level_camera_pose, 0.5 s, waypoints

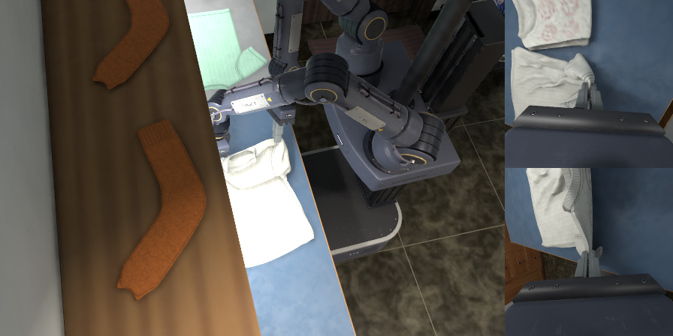R 162 1329 756, -1 88 -48, -34 45 82, 2. L -42 1325 666, -15 96 -25, -43 16 89, 4. Base. Camera 1450, 6 90 44, 100 -7 0
R541832439499588452466545582002 L490831417485596475457516589004 B500500500

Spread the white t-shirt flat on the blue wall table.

R537839447501586449464548580000 L486839425488593466456526586000
